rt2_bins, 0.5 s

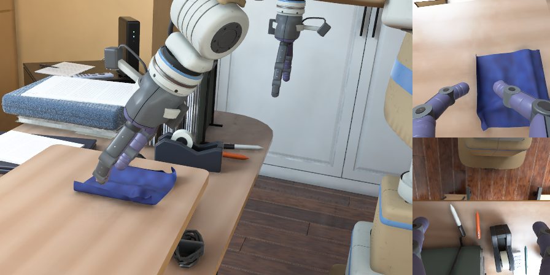R 339 -72 951, 0 0 -100, 0 100 0, 126, tips 0 -74 146, 0 74 147. L 469 474 942, 50 -3 -87, -6 -100 0, 29, tips 0 23 146, 0 -23 147. Camera 192 1032 1222, 25 -90 -35, -95 -29 7

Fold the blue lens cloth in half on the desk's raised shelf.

0 128 128 128 128 128 128 0 128 128 128 128 128 128 127 139 113 128 128 128 217 128 124 127 128 133 128
